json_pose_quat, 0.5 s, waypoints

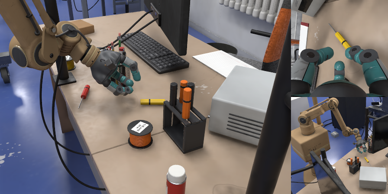R 617 283 79, 74 -27 -62, -59 19 -79, 26, tips 0 -24 119, 20 12 119, -20 12 119. Camera 415 -420 468, 29 81 -52, 94 -34 -1
{"arm": {"position": [0.617, 0.283, 0.079], "rotation": [0.247, -0.523, 0.732, -0.361], "gripper": 0.026, "thumb": [0.000, -0.024, 0.119], "index": [0.020, 0.012, 0.119], "middle": [-0.020, 0.012, 0.119]}}

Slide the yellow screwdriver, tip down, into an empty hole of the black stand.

{"arm": {"position": [0.627, 0.280, 0.063], "rotation": [0.256, -0.519, 0.721, -0.381], "gripper": 0.028, "thumb": [0.000, -0.024, 0.120], "index": [0.021, 0.012, 0.119], "middle": [-0.021, 0.012, 0.119]}}
